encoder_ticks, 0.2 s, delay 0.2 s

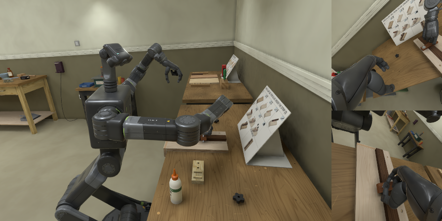R joints 91 15 -85 66 122 -86 -82, 479 4 922, 0 0 -100, -67 74 0, 8, tips 18 31 106, 18 63 109, 6 44 64, -10 42 57, -22 41 52. L joints 133 77 -80 124 98 -97 44, 349 312 1161, 0 0 -100, -100 7 0, 49, tips 15 -15 125, 23 -79 125, 6 -79 125, -10 -40 66, -21 -39 60. Torso joints 250. Base. Camera 273 -976 1466, 1 93 -37, 100 -4 -7
3081,2219,1081,2804,3432,1067,1118,8,18,31,106,18,63,109,6,44,64,-10,42,57,-22,41,52,3559,2927,1139,3459,3168,939,2549,49,15,-15,125,23,-79,125,6,-79,125,-10,-40,66,-21,-39,60,250,0,0,2048

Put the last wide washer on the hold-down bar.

3066,2218,1079,2802,3422,1075,1111,0,18,33,105,19,59,107,6,45,64,-11,42,58,-21,40,53,3559,2927,1139,3459,3168,939,2549,49,15,-15,125,23,-79,125,6,-79,125,-10,-40,65,-21,-39,60,250,0,0,2048
